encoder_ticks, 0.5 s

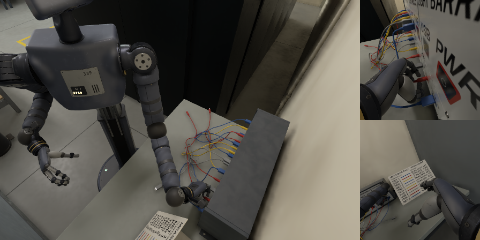R joints -43 8 9 138 74 -43 -2, 314 -116 242, 22 86 -46, 97 -14 20, 96, tips 15 -12 123, 21 106 124, 4 106 125, -13 107 122, -28 104 102. L joints 19 3 4 70 -45 -99 140, 495 421 54, 30 38 -88, 75 -66 -3, 6, tips 13 -32 107, 18 -61 110, 7 -44 63, -10 -43 56, -22 -41 51. Torso joints 881. Base. Camera 749 210 979, -62 16 -77, 22 98 3
1560,2137,2145,3614,2887,1559,2025,96,15,-12,123,21,106,124,4,106,125,-13,107,122,-28,104,102,2269,2083,2089,2842,1540,923,3645,6,13,-32,107,18,-61,110,7,-44,63,-10,-43,56,-22,-41,51,881,0,0,2048

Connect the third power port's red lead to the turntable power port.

1558,2137,2146,3616,2889,1560,2024,96,15,-12,123,21,106,124,4,106,125,-13,107,122,-28,104,102,2246,2082,2075,2918,1539,876,3618,15,18,-25,106,18,-66,108,7,-44,74,-10,-40,66,-21,-39,58,881,0,0,2048
